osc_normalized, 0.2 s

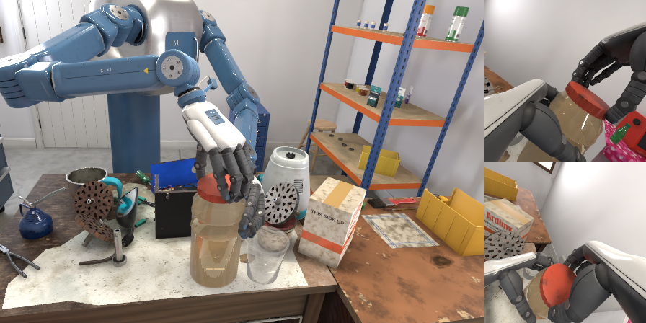R 777 -514 1047, 0 0 -100, 100 -5 0, 104, tips 21 5 177, 30 131 178, 6 130 178, -18 127 173, -39 129 154. L 781 -504 947, -5 -94 -35, -99 10 -13, 133, tips 21 12 176, 30 -146 177, 5 -138 178, -18 -134 172, -39 -135 152. Camera 1169 -1088 1436, -46 78 -43, 83 54 10

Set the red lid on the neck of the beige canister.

[0.009, 0.003, -0.001, 0.002, -0.006, -0.462, -0.31, 0.000, 0.000, 0.000, 0.000, 0.000, 0.000, 0.000, 0.000, 0.000, 0.000, 0.000, 0.000, 0.000, 0.000, 0.000, 0.000, -0.001, 0.000, 0.000, 0.000, 0.000, -0.74, 0.000, 0.000, 0.000, 0.000, 0.000, 0.000, 0.000, 0.000, 0.000, 0.000, 0.000, 0.000, 0.000, 0.000, 0.000]
